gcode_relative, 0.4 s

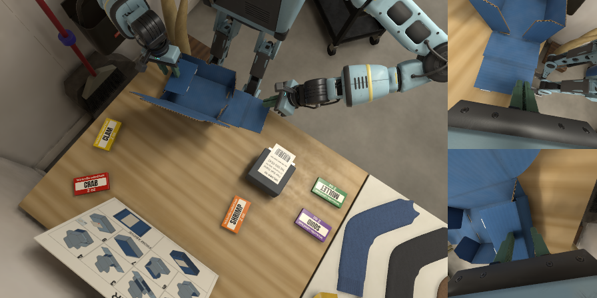R 347 -112 893, -2 18 -98, 15 -97 -18, 35. L 259 223 841, 10 -59 -80, -99 -15 -1, 3. Base. Camera 742 265 1766, -27 -10 -96, -48 88 4

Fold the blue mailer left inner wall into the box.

T1 G91 G1 X0.0 Y0.0 Z0.0 A0.0 B0.0 C0.0 S34.1
T2 G91 G1 X-25.5 Y32.8 Z-14.2 A-5.4 B-0.8 C-0.2 S6.6
